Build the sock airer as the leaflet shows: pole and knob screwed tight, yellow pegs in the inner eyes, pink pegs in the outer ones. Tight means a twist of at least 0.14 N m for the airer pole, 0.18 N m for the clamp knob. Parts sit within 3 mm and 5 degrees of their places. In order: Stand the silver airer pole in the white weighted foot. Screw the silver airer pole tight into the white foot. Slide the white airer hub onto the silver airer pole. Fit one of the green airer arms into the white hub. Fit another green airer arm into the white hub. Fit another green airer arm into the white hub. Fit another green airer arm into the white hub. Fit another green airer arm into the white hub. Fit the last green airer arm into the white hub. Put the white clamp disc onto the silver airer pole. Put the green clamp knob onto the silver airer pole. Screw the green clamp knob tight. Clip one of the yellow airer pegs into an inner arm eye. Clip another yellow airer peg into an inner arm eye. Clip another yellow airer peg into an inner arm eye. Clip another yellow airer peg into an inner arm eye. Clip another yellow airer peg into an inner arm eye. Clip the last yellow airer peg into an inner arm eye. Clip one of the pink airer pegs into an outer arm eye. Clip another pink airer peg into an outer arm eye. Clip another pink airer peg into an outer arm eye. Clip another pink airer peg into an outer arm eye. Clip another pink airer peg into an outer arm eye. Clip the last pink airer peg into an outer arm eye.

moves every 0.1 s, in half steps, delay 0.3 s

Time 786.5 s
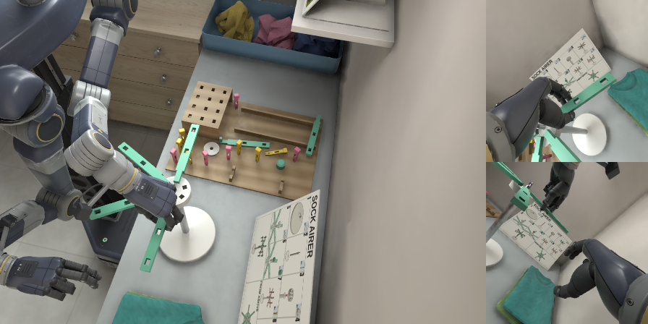C559 R414711298556581483582443500070t515504625i524589626m506589625r490540566l479539560e379734358 L457698329503600496405504530016t515469624i524437625m506438625r490457556l478458551e405685404

hold
Le511504501
Le530514502
Le542518502
Le547518503
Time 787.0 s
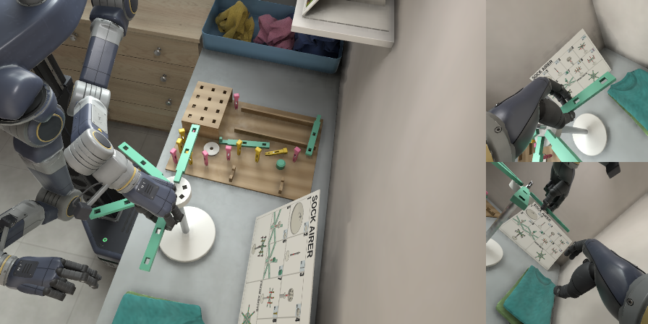C559 R414711298556581483582443500070t515504625i524589626m506589625r490540566l479539560e379734358 L457697329503600496405504530016t515469624i524437625m506438625r490457556l478458551e405685404

Le549512503
L499500502e549510503
Le549506504
Le549502504
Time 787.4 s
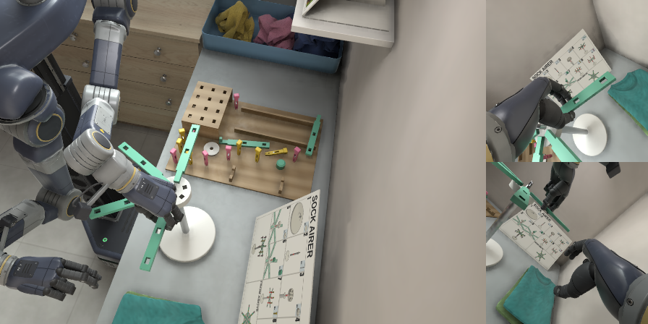C559 R414711298556581483582443500070t515504625i524589626m506589625r490540566l479539560e379734358 L457697329503600496405504529016t515469624i524437625m506438625r490457556l478458551e413688405

Le549496504
Le548494507
Le548490507
Le547488505
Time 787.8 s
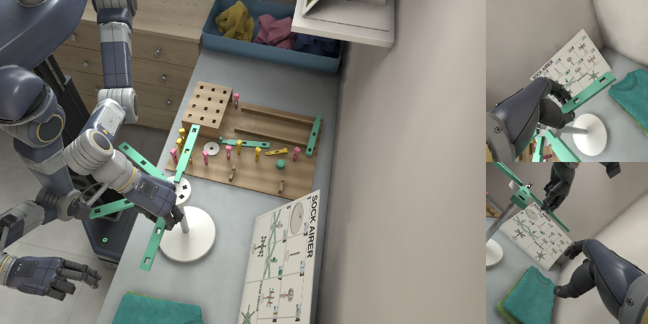C559 R414711298556581483582443500070t515504625i524589626m506589625r490540566l479539560e378734358 L457697329503600496405505529016t515469624i524437625m506438625r490457556l478458551e423690406

Le545484506
Le543480506
Le544476508
Le542474507
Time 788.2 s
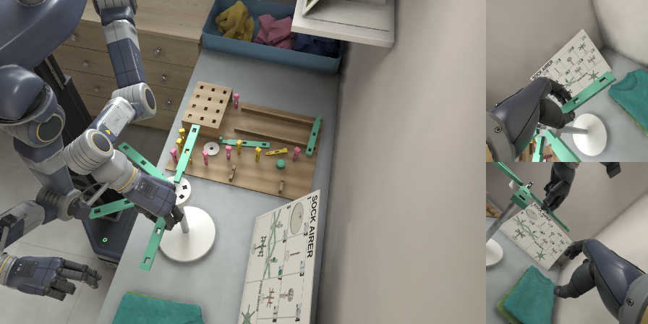C559 R414711298556581483582443500070t515504625i524589626m506589625r490540566l479539560e378734358 L457697329503600496405505530016t515469624i524437625m506438625r490457556l478458551e434688407

Le540470507
Le538468508
Le535464506
Le533462507
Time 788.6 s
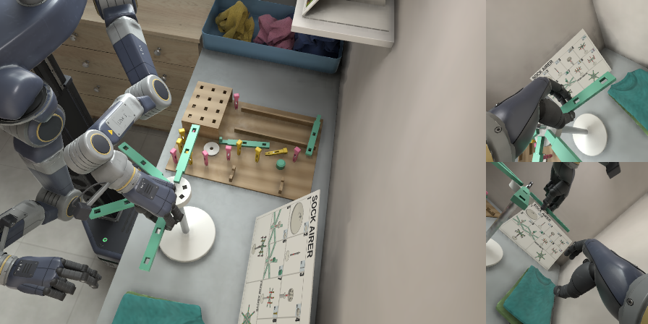C559 R414711298556581483582443500070t515504625i524589626m506589625r490540566l479539560e379734358 L457697329503600496405505529016t515469624i524437625m506438625r490457556l478458551e443683408

L499500502500502500500e527466507
L497500503500506500500
L493500504500510500500
L487500506500514500500
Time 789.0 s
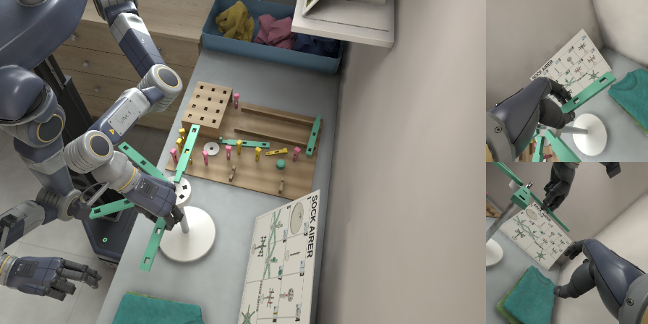C559 R414711298556581483582443500070t515504625i524589626m506589625r490540566l479539560e378734358 L457697329503600496405504529016t515469624i524437625m506438625r490457556l478458551e451676410

L486500508500520500500
L484500509500524500500
L482500509500524500500
L482500511500526500500
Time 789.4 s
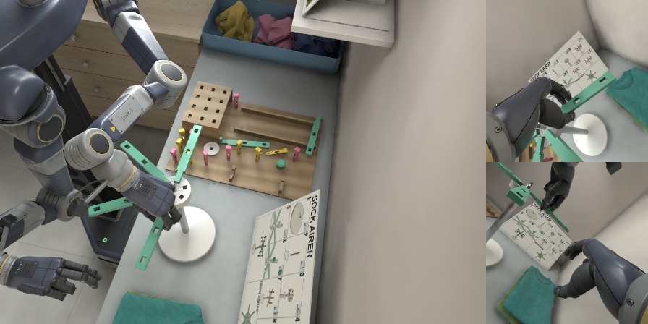C559 R414711298556581483582443500070t515504625i524589626m506589625r490540566l479539560e378734358 L455697330503600496407505536016t515469624i524437625m506438625r490457556l478458551e454675411

L483500513500526500500
L481500514500526500500
L483500513500526500500
L484500515501526502500i498511496m500511495e520506519
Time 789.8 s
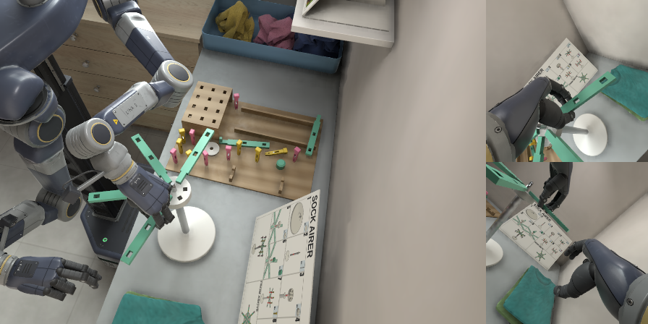C559 R414711298556581483582443500070t515504625i524589626m506589625r490540566l479539560e378734358 L452697331503600495415505553016t515469624i524437625m506438625r490457556l478458551e457678414

L484500517501526502500
L486500517500524500500
L486502517500524500500
L488500516500526500500
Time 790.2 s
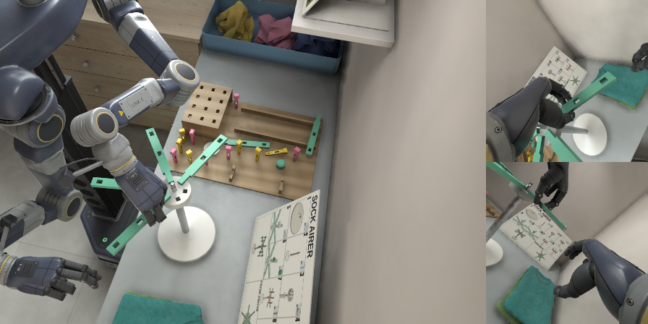C559 R414711298556581483582443500070t515504625i524589626m506589625r490540566l479539560e378734358 L448697334501600495427504568016t514469624i523437625m506438625r490457556l478458551e461680418

L489502518500526500500
L489502518498526501500
L489502520500526500500
L491502519500526500500
